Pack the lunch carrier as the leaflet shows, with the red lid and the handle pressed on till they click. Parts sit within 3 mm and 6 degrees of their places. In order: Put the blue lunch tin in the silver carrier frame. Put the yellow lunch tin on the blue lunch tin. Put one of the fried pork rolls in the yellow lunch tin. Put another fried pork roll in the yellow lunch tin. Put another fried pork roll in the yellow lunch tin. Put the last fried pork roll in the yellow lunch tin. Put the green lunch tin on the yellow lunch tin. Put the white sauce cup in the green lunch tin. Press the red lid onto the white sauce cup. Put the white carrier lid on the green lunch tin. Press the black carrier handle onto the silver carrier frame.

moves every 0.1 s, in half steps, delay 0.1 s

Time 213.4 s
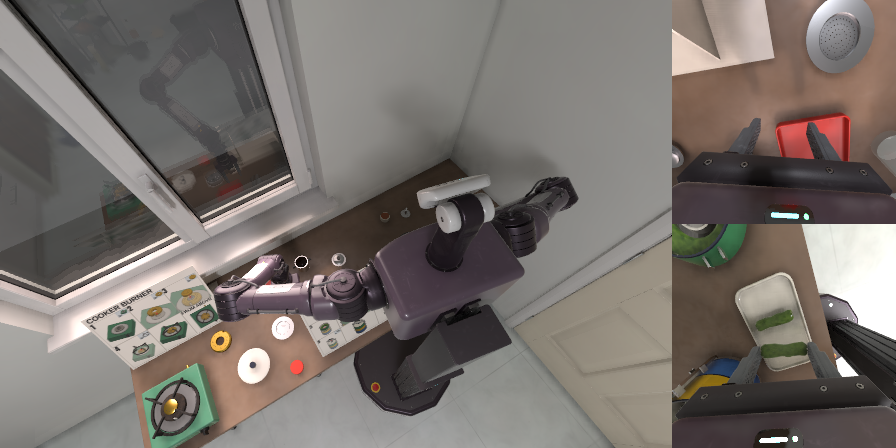C558 R589823380500600500520500402067e654713393 L427826361500600500403500476066e419700313

R488454505500536500500
R484456504500536500500
R482458505500536500500
R478462504498536499500
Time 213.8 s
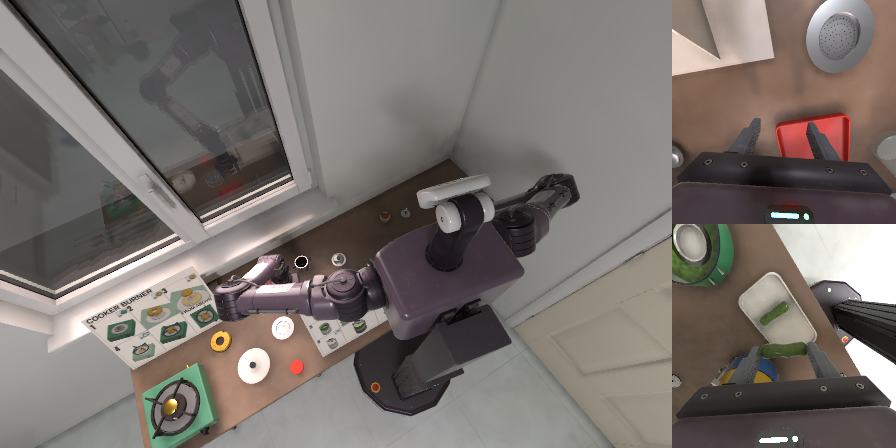C558 R586813382500600500493500400067e654710394 L427826361500600500403500476066e419700313

R476464506498536499500
R473468509500538500500
R470472511500538500500
R468474512500536500500
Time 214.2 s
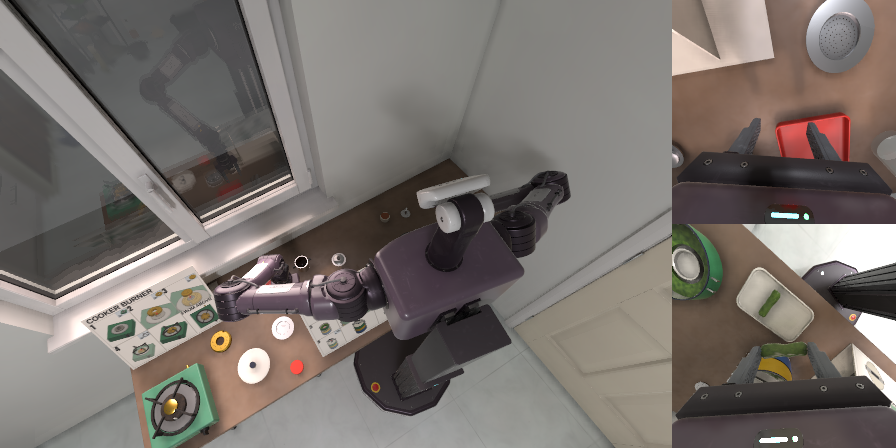C558 R580805384500600500465500406067e650711397 L427826361500600500403500476066e419700313

R465478513500536500500
R462484519501538498500e452504539
R461490522500538500500e447490542
R459498530500536500500e449482542
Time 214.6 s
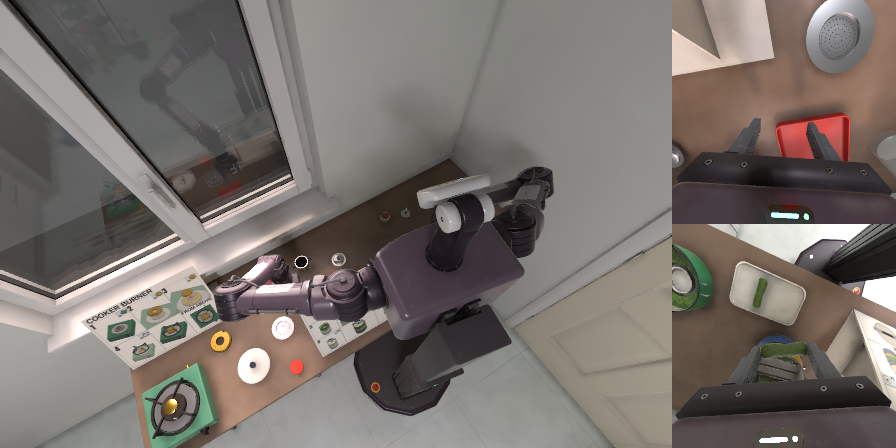C558 R572801387500600500441500420067e642713404 L427826361500600500403500476066e419700313

R458504538500534500500e451488534
R463510546500534500500e461500522
R468516549500530500500
R478516542500522500500
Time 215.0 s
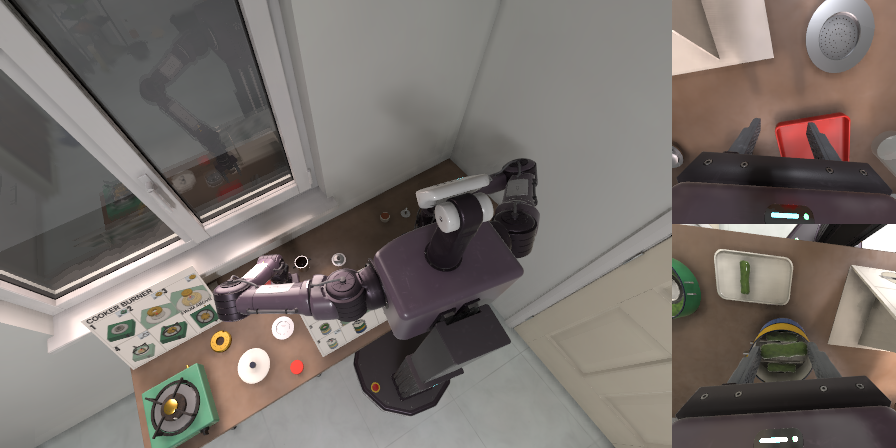C558 R563803397501600500422500438067e632711411 L426826361500600500403500476066e419700313

R488512530500514500500
R496506515501508502500
hold
R502500499
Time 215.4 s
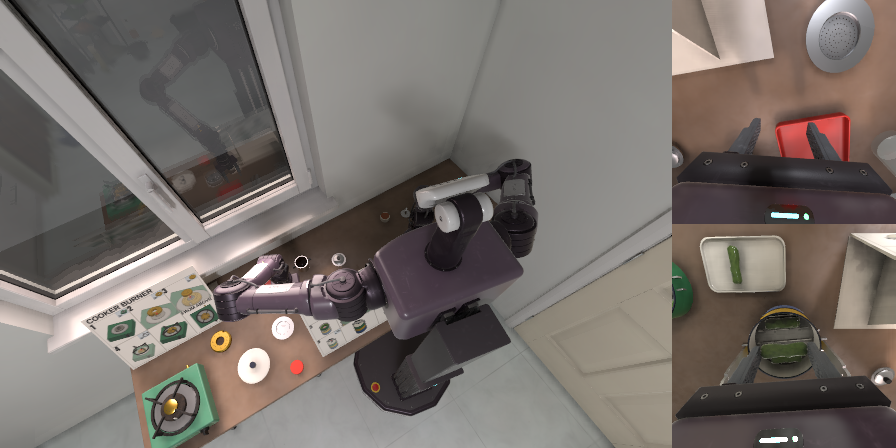C558 R560805402500600500416500446067e629712412 L426826361500600500403500476066e419700312

hold
hold
R502514501
R502530501
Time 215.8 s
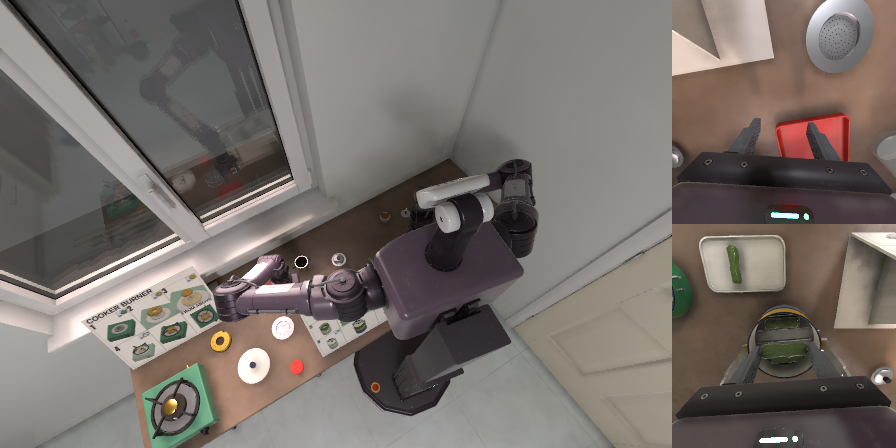C558 R559806402500600500416500446067e629712412 L426826361500600500403500476066e419700312

R502538499
R502542499
R502542501500500500500
R502540499
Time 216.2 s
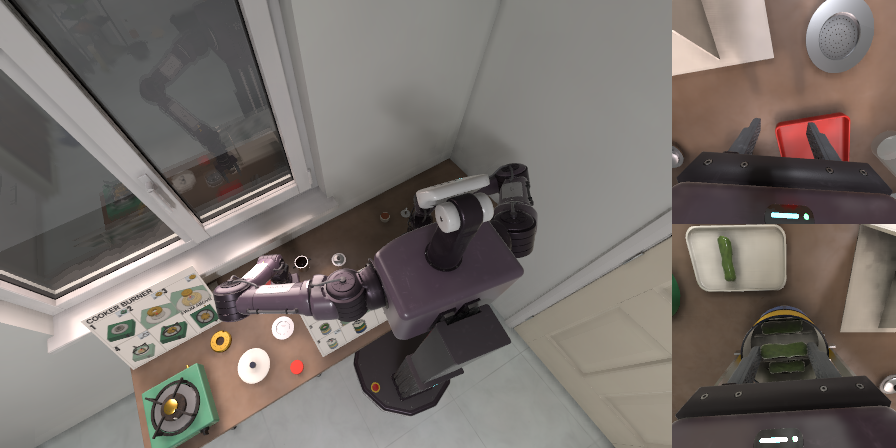C558 R560815403500600500416500446067e628716411 L427826361500600500403500476066e419700312

R502530499
R502522499500500500506e491504502
R501512498
R502504499
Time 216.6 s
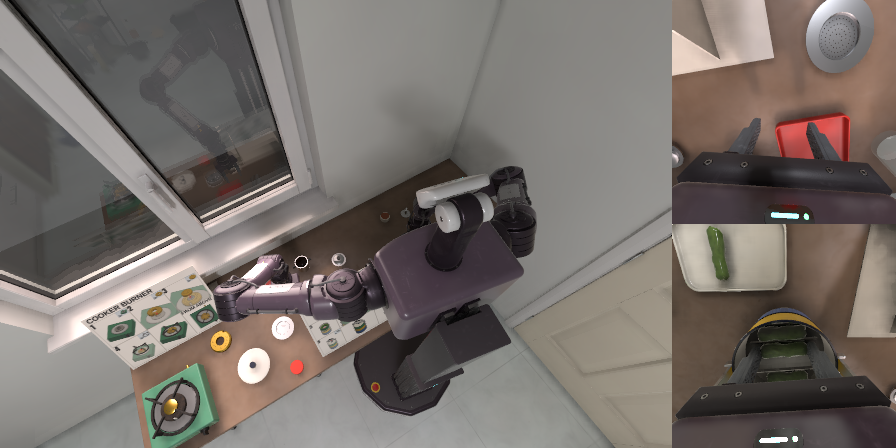C558 R560821403501600500416500446067e626719410 L426826361500600500403500476066e419700312

R502500499
hold
hold
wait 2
R502480499
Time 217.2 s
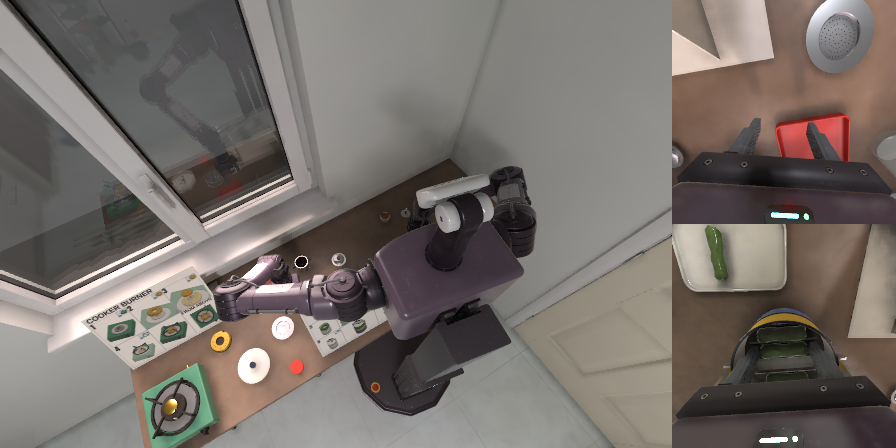C558 R560821403500600500416500446073e626719410 L426826361500600500403500476066e419700312

R502460499
R502446499
R503442497500498500500
R506452491500496500500
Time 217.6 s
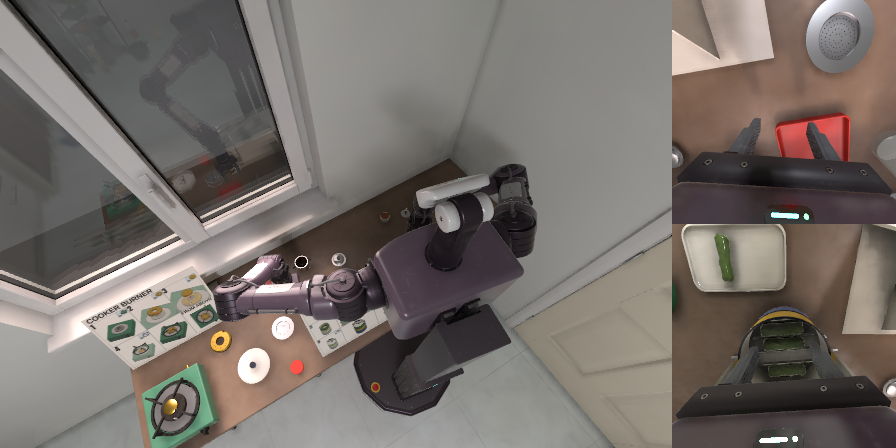C558 R560814402500600500416500446073e628716411 L426826361500600500403500476066e419700312

R512468480500492500500
R521476462500484500500
R529480446500476500500
R540486438500468500500e525490490
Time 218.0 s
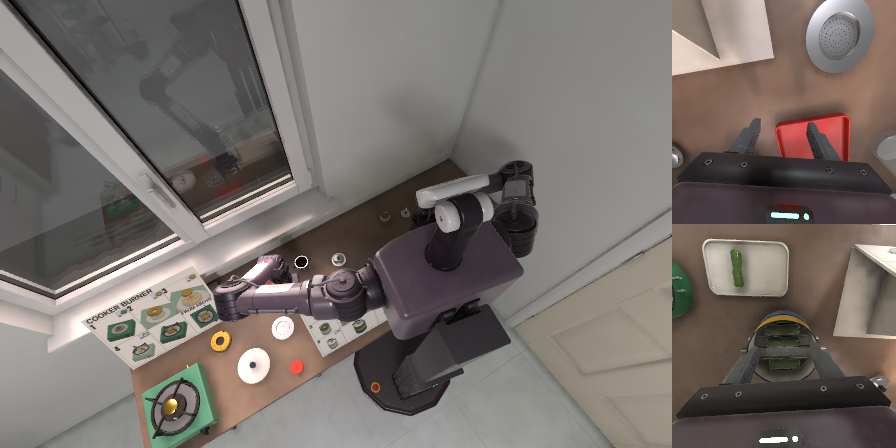C558 R562806398500600500420500440073e631713411 L426826361500600500403500476066e419700312

R545492440500464500506e530488488
R547498449500464500500
R548504459500464500500
R549512474500462500500
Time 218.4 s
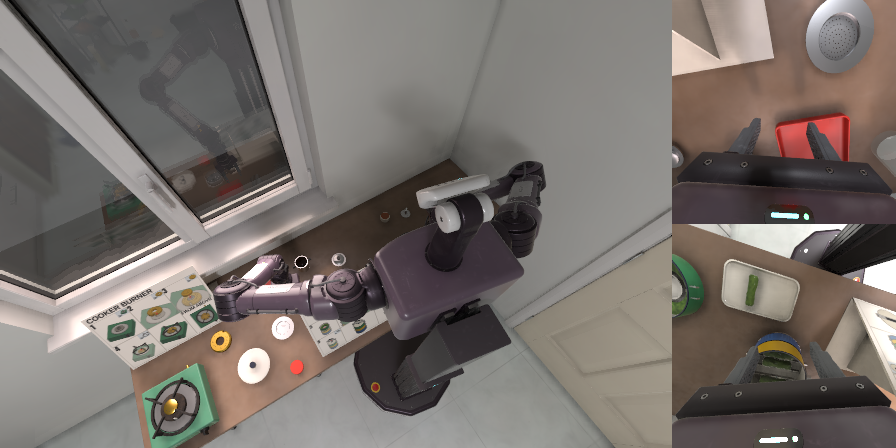C558 R571804386500600500438500421078e638711408 L426826361500600500403500476066e419700312

R545518485500462500500
R543522495500464500500
R541526503500464500500
R537528510500462500500
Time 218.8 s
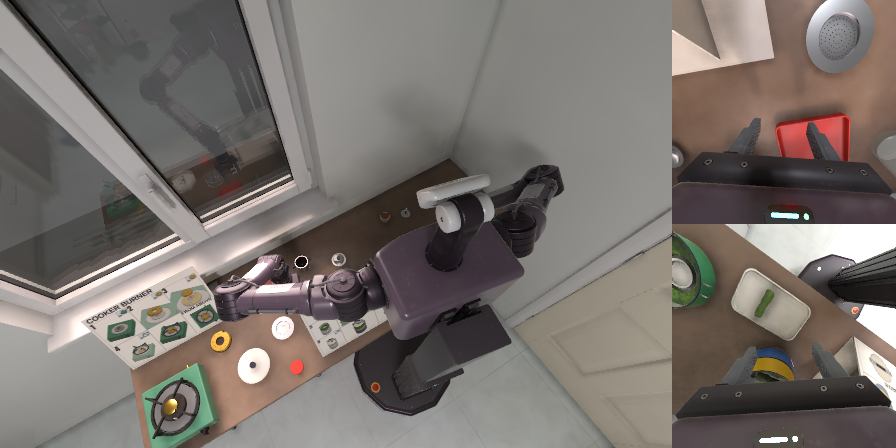C558 R581808382500600500463500407079e647709401 L427826361500600500403500476066e419700313

R534530511500462500500
R531528508499462502500
R529528508499464502500
R525528507500464500500
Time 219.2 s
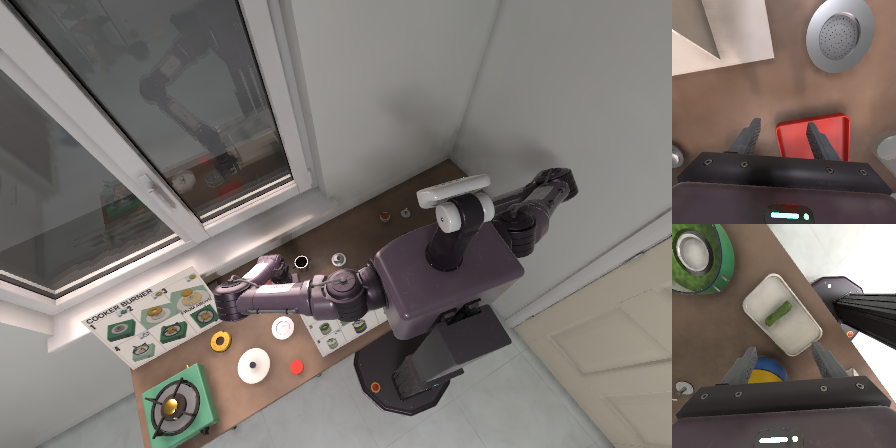C558 R588814385500600500491500400079e653707396 L427826361500600500403500476066e419700313

R524526504500462500500e502496499
R522524502502462501500e502494499
R521524499502464501500
R520522495500466500500
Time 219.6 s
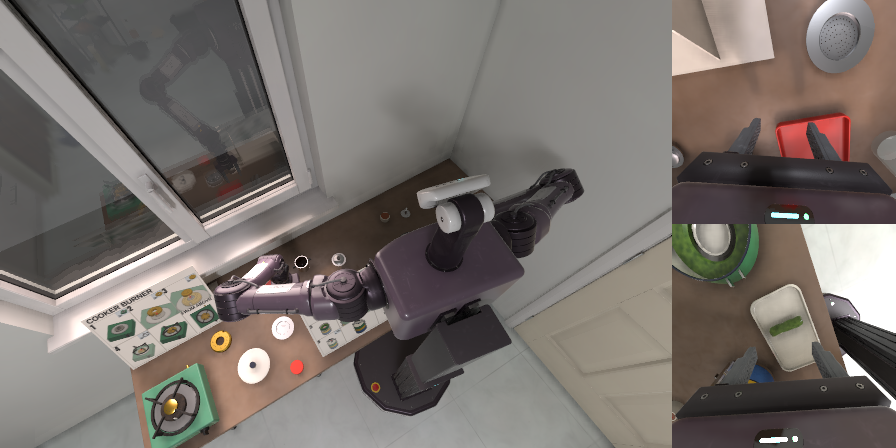C558 R593820386500600500520500402079e655706395 L427826361500600500403500476066e419700313

R516518494500468500500
R512512495500476500500
R509508496500486500500
R505504497499492502500
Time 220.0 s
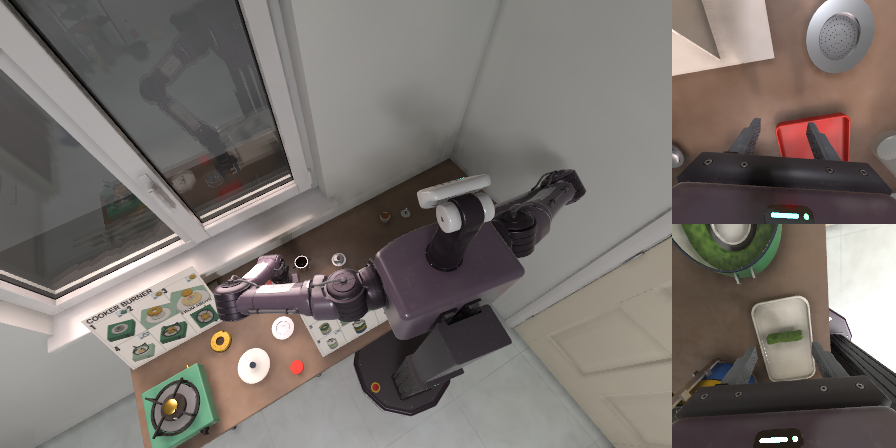C558 R596824385500600500542500409079e655706394 L427826361500600500403500476066e419700313

hold
hold
R502510499
R501524498500498500500
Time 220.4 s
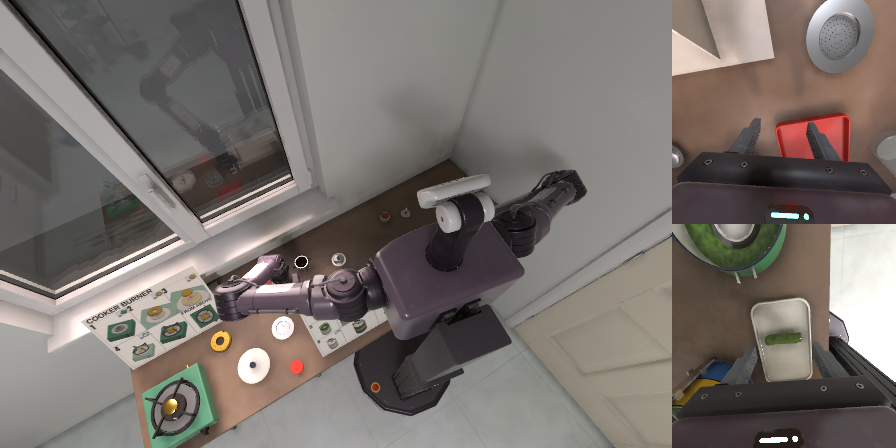C558 R597825385500600500545500411079e656706393 L427826361500600500403500476066e419700313

R501534498
R500538500
R502532501
R502522499502498501497
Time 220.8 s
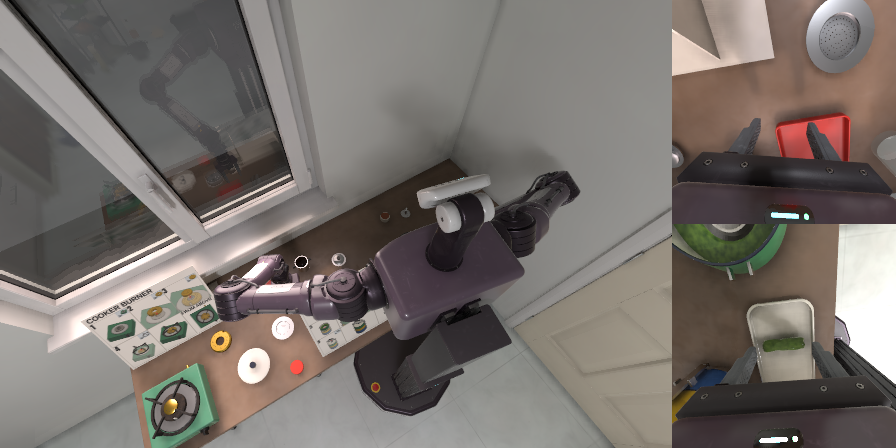C558 R597832385500600500546500411079e653710395 L427826361500600500403500476066e419700313

R501512498
R501506496500500500500
hold
R501500498500500500497
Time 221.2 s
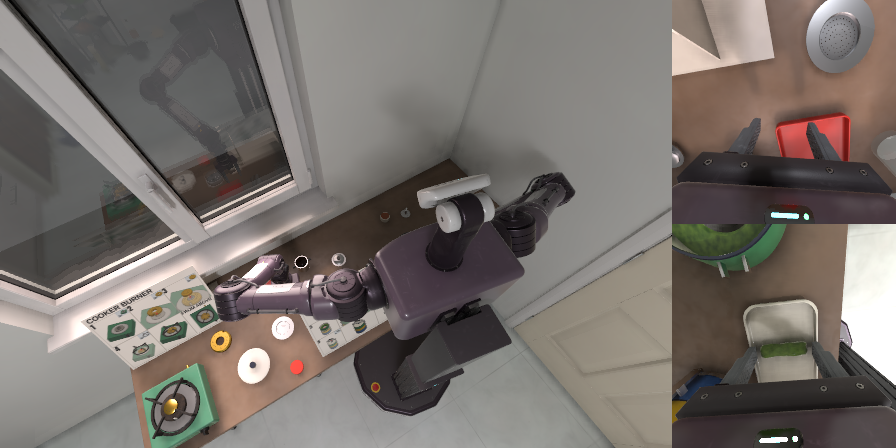C558 R597835385500600500546500411077e651712396 L427826361500600500403500476066e419700313

hold
R502498501500500500497
hold
R501498498500500500497
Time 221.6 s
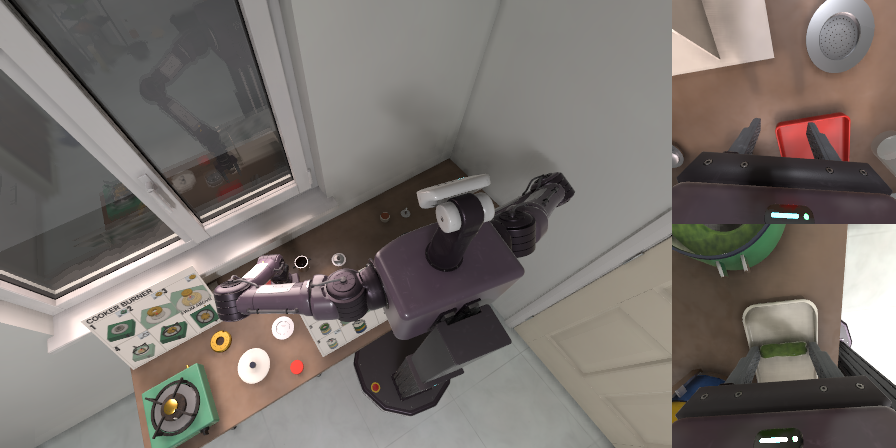C558 R597835385500600500546500411071e651712396 L427826361500600500403500476066e419700313

R501500498
R501500498500500500497
hold
R502500499
hold
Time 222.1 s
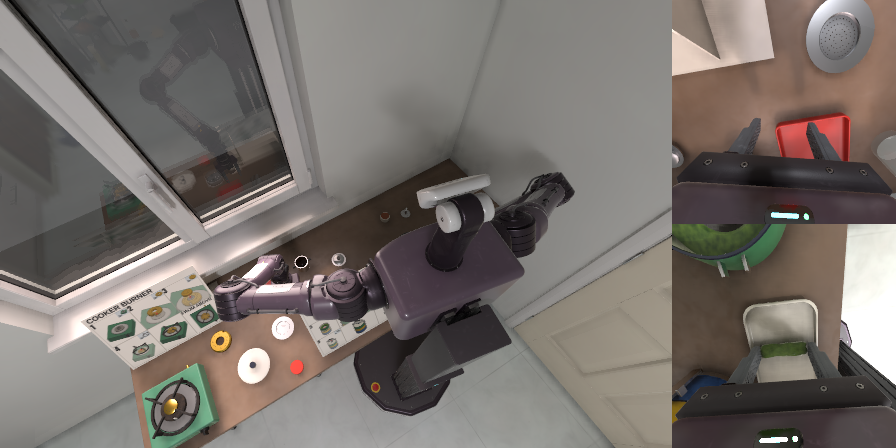C558 R597835385500600500546500411067e651712396 L427826361500600500403500476066e419700313

hold
R502482499
R501460498500502500500
R500438500500510500500
R499420502500520500500e527458485
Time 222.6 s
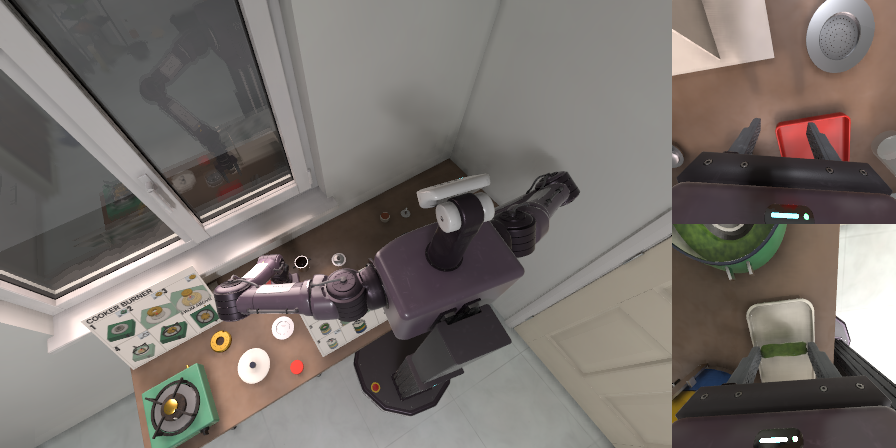C558 R597829385500600500545500411067e653709395 L427826361500600500403500476066e419700313

R498410508500528500500
R492408512500532500500
R488410520500534500500
R484412529500536500500
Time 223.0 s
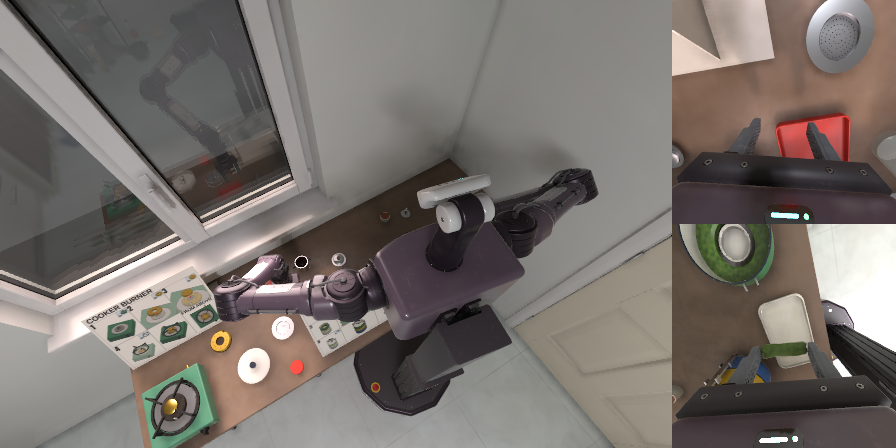C558 R595810388499600500525500403067e660700390 L427826361500600500403500476066e419700313

R475416539501536498500
R467422547499536498500
R458430557498536499500
R450440563500536500500e454484556
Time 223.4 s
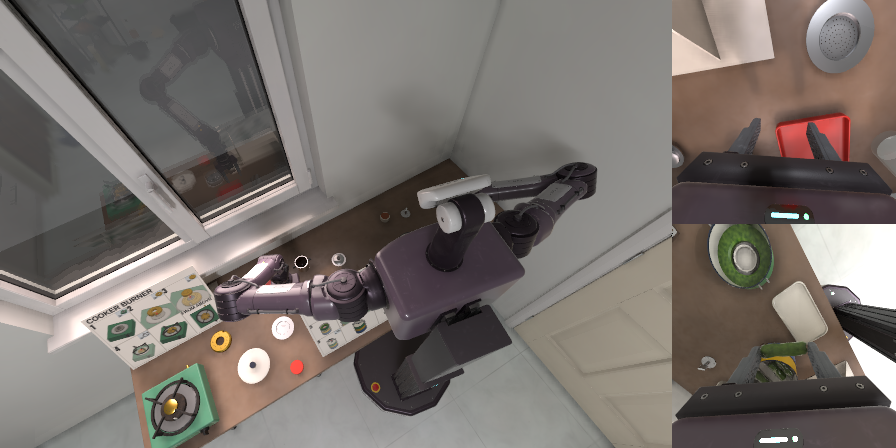C558 R589792397500600500497500400067e659696392 L427826361500600500403500476066e419700313

R440454567500536500500e441482565
R432466568500536500500e427468571
R427482563500536500500e420472567
R427496557500536500500e415476560
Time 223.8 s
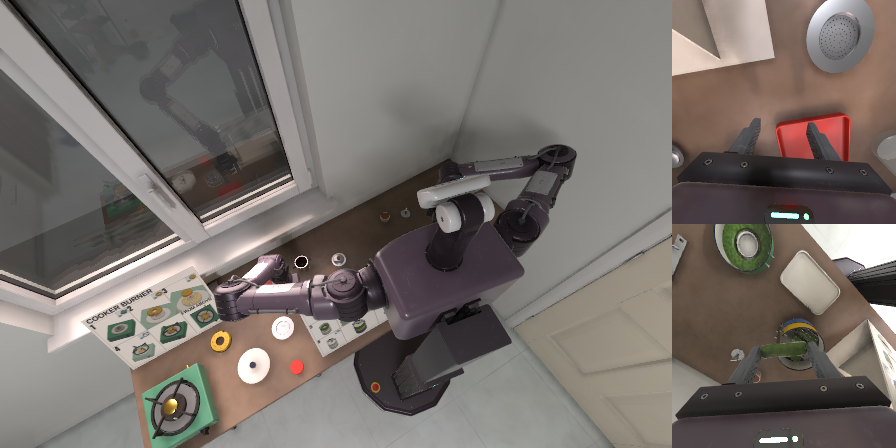C558 R575783412500600500470500405067e647692405 L427826361500600500403500476066e419700313

R429512541500534500500e418486550
R436524530502534501500e427500538
R447534511500536500500
R458542495500536500500
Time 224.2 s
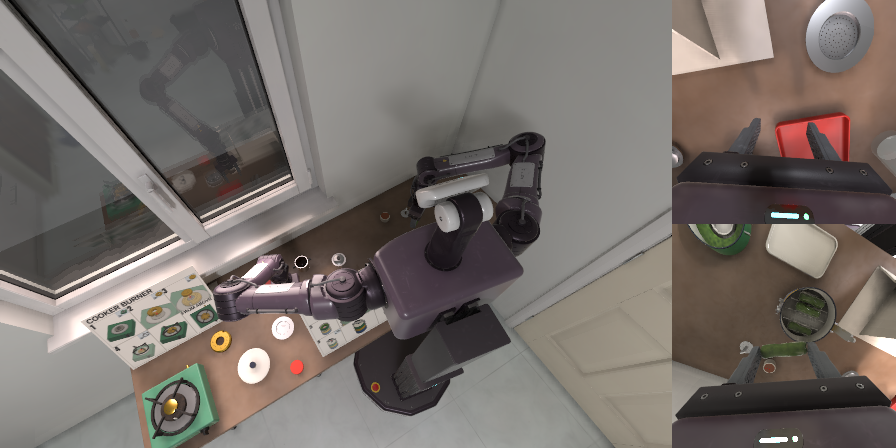C558 R559787421500600500445500416067e629689416 L426826361500600500403500476066e419700312

R472548480501536502500
R486552467501534502500
R501552457502532501500
R511548453500528500500
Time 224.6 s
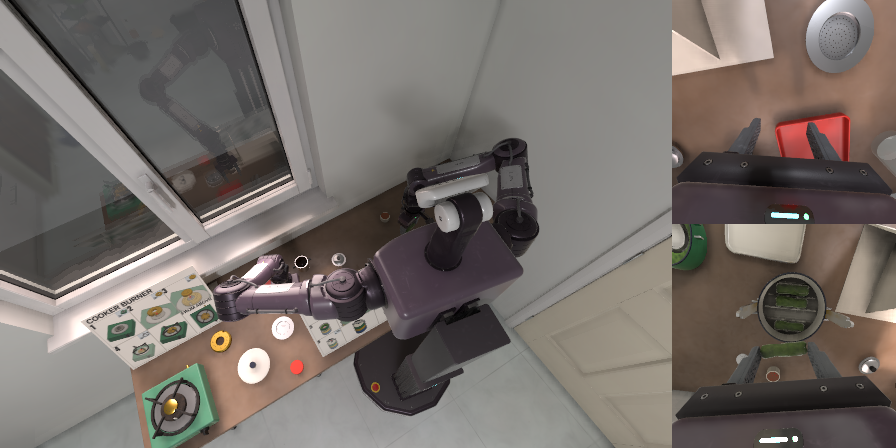C558 R554798416500600500425500434067e621696418 L426826361500600500403500476066e419700312

R513538460499520502500
R514526473500514500500
R508512486
R504502495
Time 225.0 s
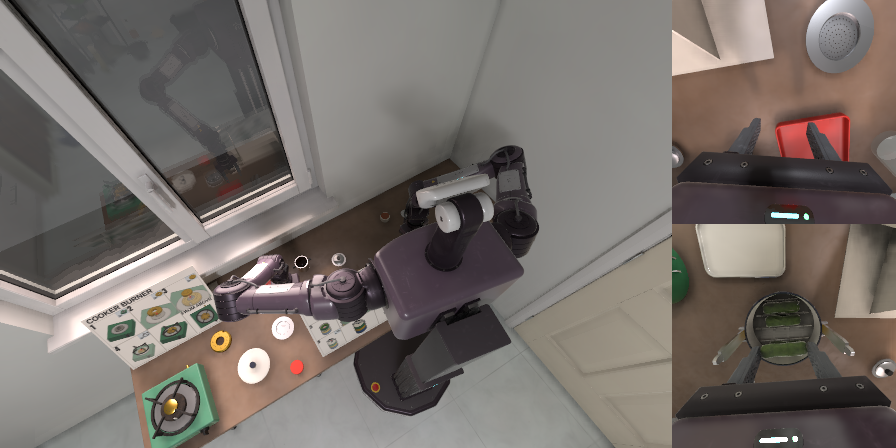C558 R556805408500600500416500446067e621703417 L427826361500600500403500476066e419700312

R502498499499500502500
hold
hold
hold
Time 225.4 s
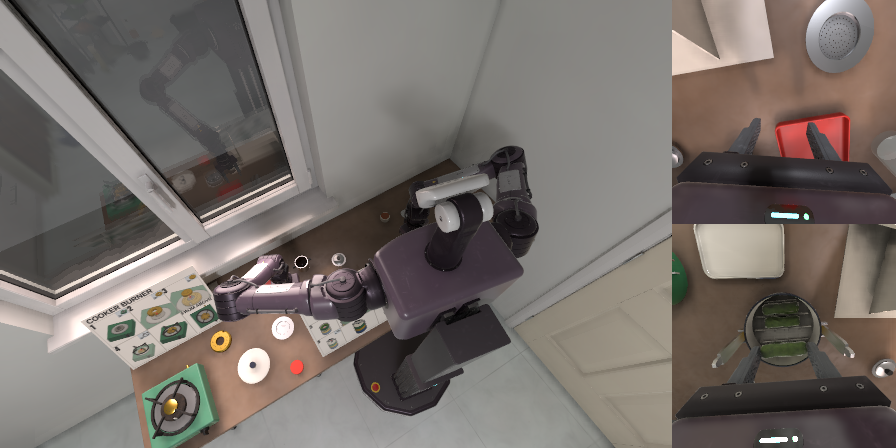C558 R556805408500600500416499446067e622703417 L427826361500600500403500476066e419700312

hold
R502514499
R502530499
R502540499
R502544499
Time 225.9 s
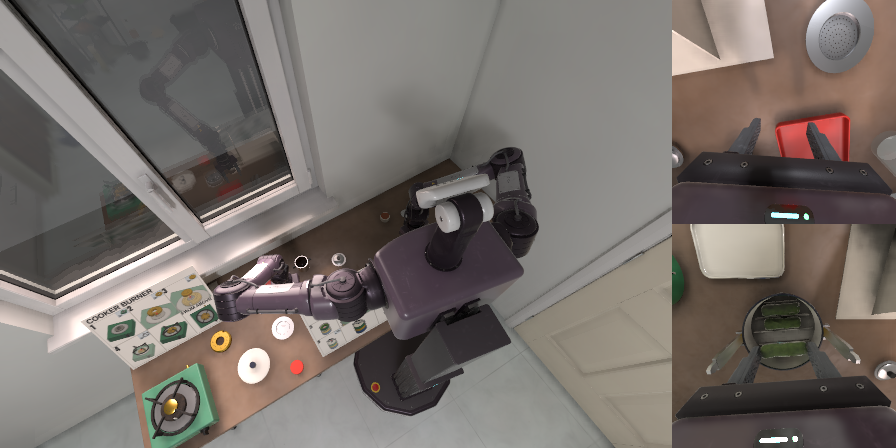C558 R556809408500600500416499446067e621705417 L426826361500600500403500476066e419700312

R502544499502500501500
R502538501
R502530499
R502522499500500500506
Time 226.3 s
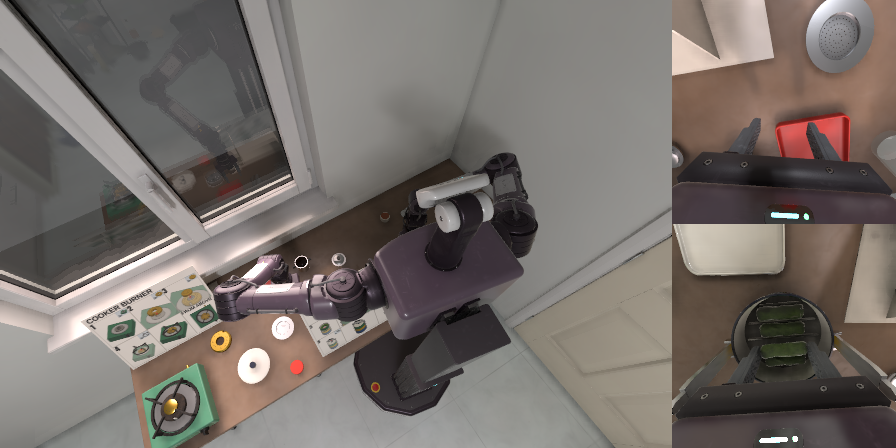C558 R556818408500600500416500445067e619710416 L426826361500600500403500476066e419700312

R502512499
R502504499
hold
hold
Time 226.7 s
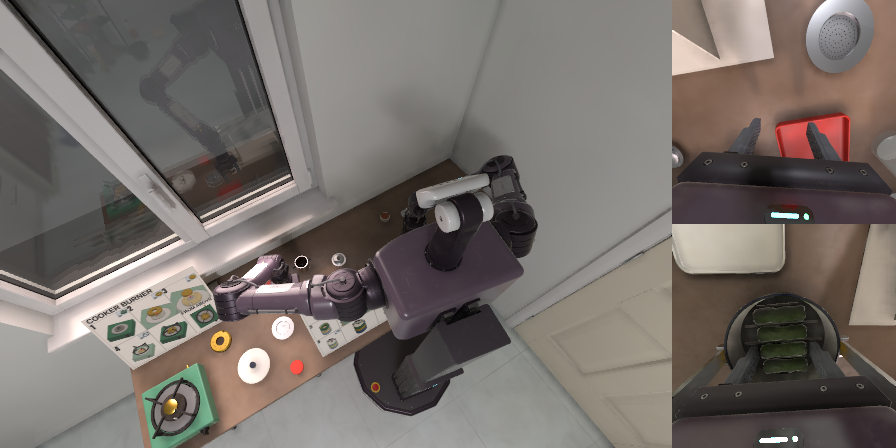C558 R556822408500600500416500445073e619712416 L426826361500600500403500476066e419700312

hold
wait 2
R502480499
R502460499
R502446499
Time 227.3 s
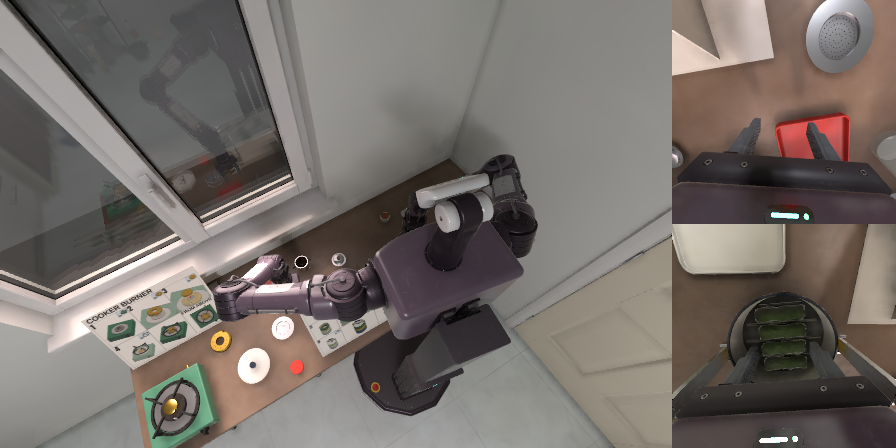C558 R556819408500600500416500445073e619711416 L426826361500600500403500476066e419700312

R502442501
R502454509500496500500
R502468523500490500500e500474506
R507476552500480500500
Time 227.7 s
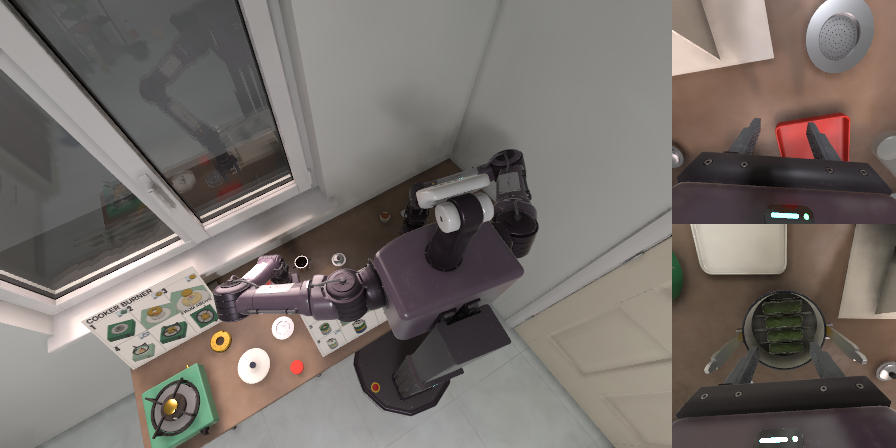C558 R556808410500600500417500444073e622706416 L427826361500600500403500476066e419700312

R512480576500474500500
R530486589500470500500
R549492592500466500519
R572500578500466500500e534476491
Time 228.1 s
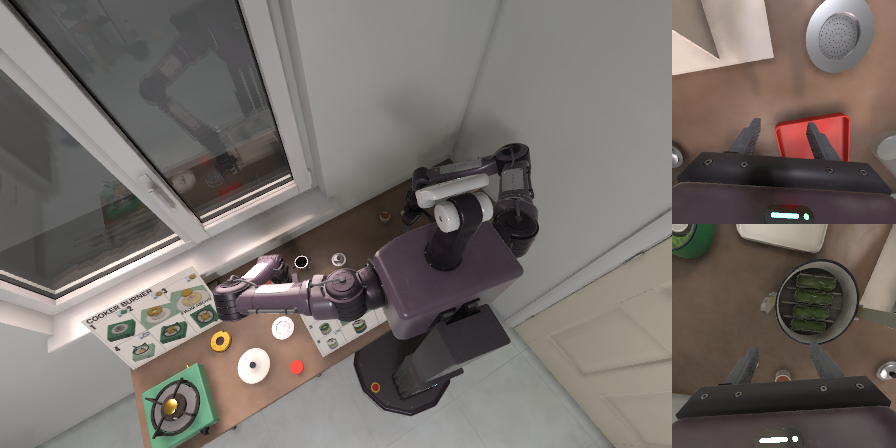C558 R560804427500600500431500428073e624700417 L426826361500600500403500476066e419700313

R590506558500470500500e544482483
R602512530500474500500e557486474
R611516505500476500500
R609518486502480501500
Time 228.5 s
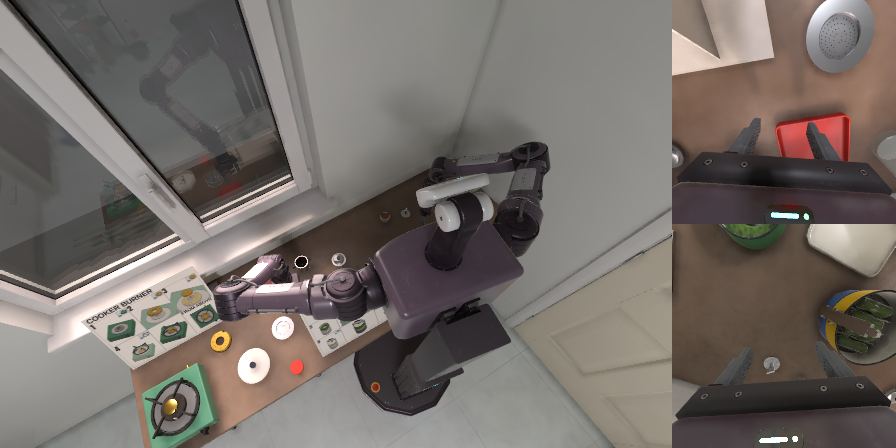C558 R580806438500600499449500414092e635696413 L427826361500600500403500476066e419700312

R607520473502484501500
R604522462500484500500
R599520455500484500500
R595520447500484500500
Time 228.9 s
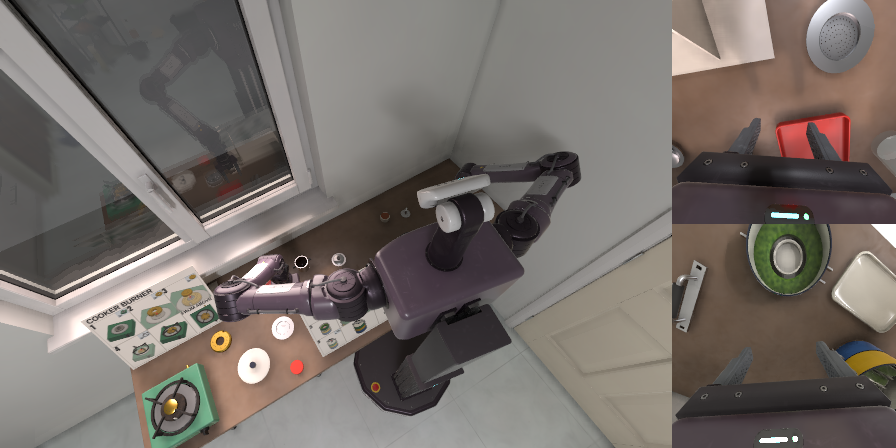C558 R603811432500600500461500408092e651695401 L427826361500600500403500476066e419700312

R592520442501484498500
R587518441501482498500
R573516445500482500500
R553512456500484500500
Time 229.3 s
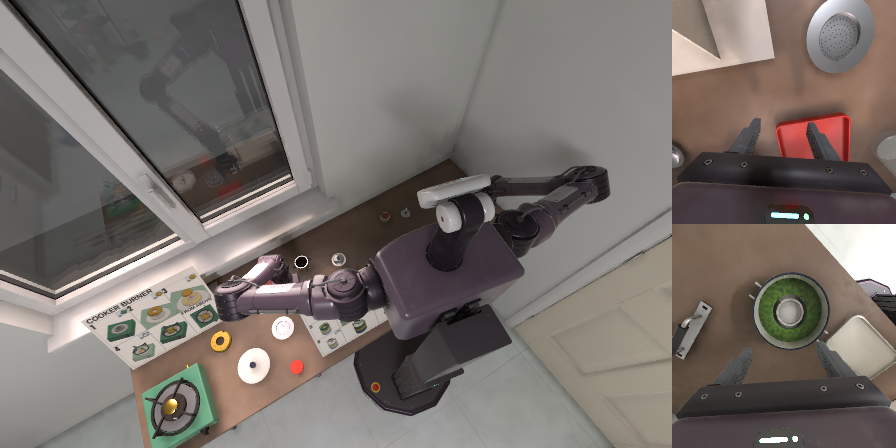C558 R623815420500600500473500404092e663694386 L427826361500600500403500476066e419700312

R533508470500486500500
R517502484
hold
hold
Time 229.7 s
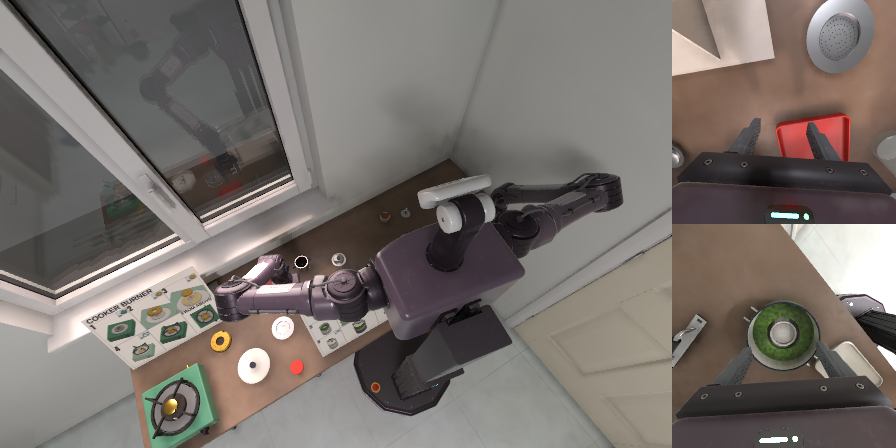C558 R630817415500600500481500402092e667693379 L427826361500600500403500476066e419700313

hold
hold
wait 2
R499498498
hold
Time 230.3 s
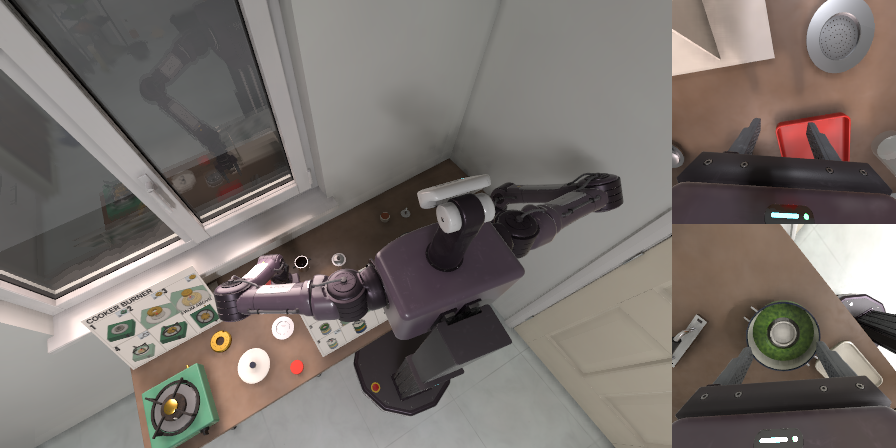C558 R630817415500600500481500402092e667693379 L427826361500600500403500476066e419700312

hold
hold
R502512499
R502528499500498500500
R502540501
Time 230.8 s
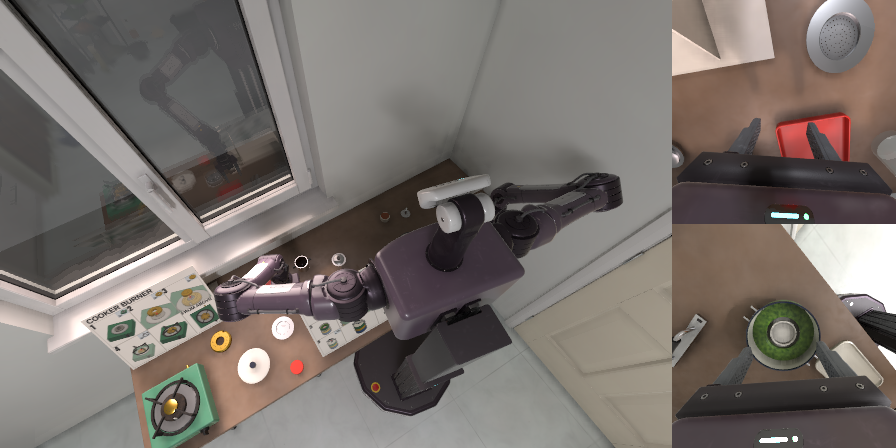C558 R630818415500600500481500402092e667693379 L427826361500600500403500476066e419700312

R502546501e482522528
R501540498
R501528496502500501518
R501512498
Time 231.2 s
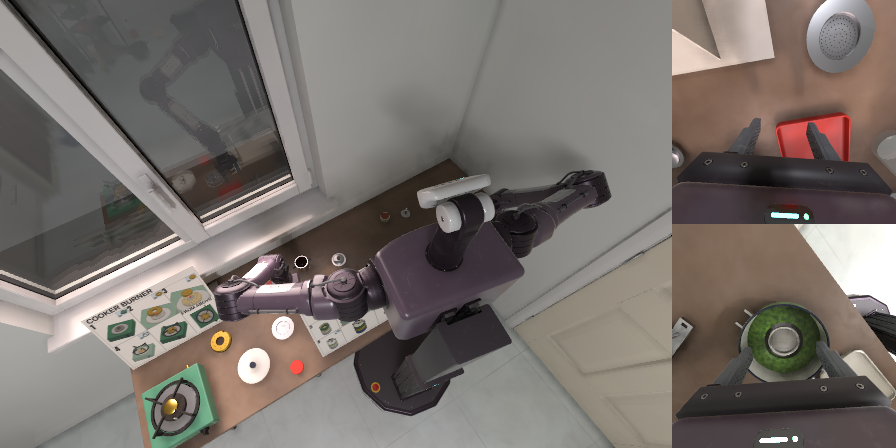C558 R630827415500600499482499402092e664697385 L427826361500600500403500476066e419700313

R501504496500500500500
hold
hold
hold
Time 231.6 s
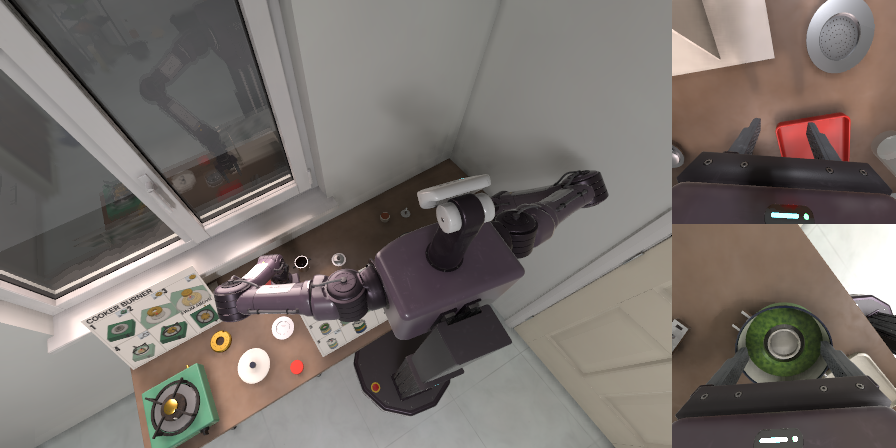C558 R630829415500600500482500402104e663698386 L427826361500600500403500476066e419700312

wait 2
R500480500
R498458499
R494432500
R484412504
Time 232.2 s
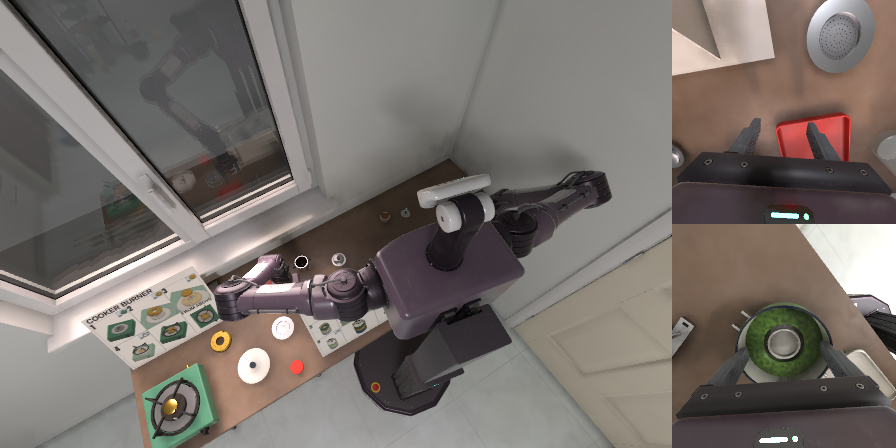C558 R630825415500600500482500402104e665696383 L427826361500600500403500476066e419700312

R466404511500502500500
R449408519
R434416528
R425424531
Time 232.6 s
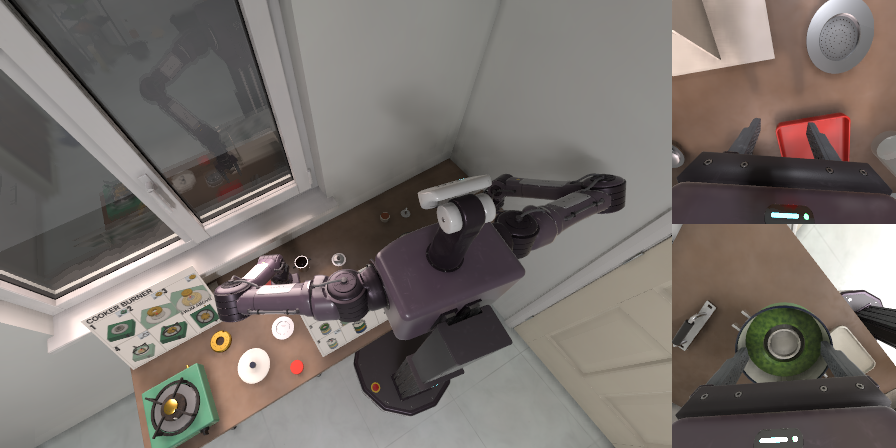C558 R623805418500600500481500402104e668692377 L427826361500600500403500476066e419700312

R421428532
R419432532
R415438531e456490571
R410440527
